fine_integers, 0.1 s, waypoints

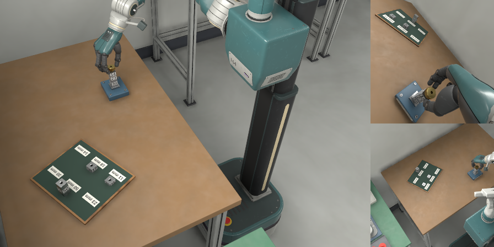R 444 -302 117, 2 0 -100, 93 37 2, 33, tips 15 23 125, 24 71 126, 6 71 125, -10 40 66, -21 39 60. Base. Camera 720 776 975, -33 -60 -73, -89 47 1
44372,-30175,11658,17606,25842,161,3325,1482,2250,12474,2414,7079,12553,626,7071,12538,-1004,4000,6600,-2146,3894,5964,0,0,0

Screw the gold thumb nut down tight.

44332,-30175,11817,18970,24879,163,2042,1490,2956,12476,2416,6369,12557,626,6571,12538,-1026,4008,6483,-2122,3897,5974,31,18,0
